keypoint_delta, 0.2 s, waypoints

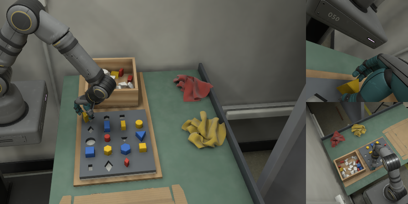R -223 833 826, 3 100 4, -85 0 52, 36, tips 13 15 104, 18 64 106, 3 64 105. Base. Camera 897, 3 67 74, 100 -5 0

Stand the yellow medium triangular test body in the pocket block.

R499500500495500504506500496t500505500i500495500m500498500
